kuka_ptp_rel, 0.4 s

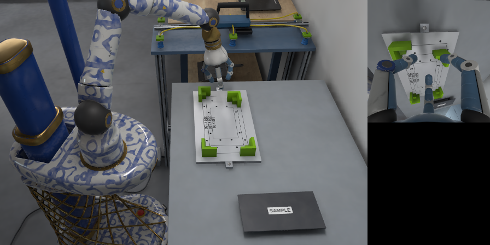R joints 89 -34 131 95 17 55 53, 382 388 91, 22 -3 -97, 95 -22 22, 54, tips 0 -35 147, 30 18 146, -31 18 147. Torso joints 494. Base. Camera 541 -614 884, -21 67 -71, 96 28 -2

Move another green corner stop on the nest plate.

PTP_REL {A1 -5.01, A2 3.32, A3 0.89, A4 5.08, A5 -7.09, A6 -4.12, A7 -7.42}
GRIP(54.9)
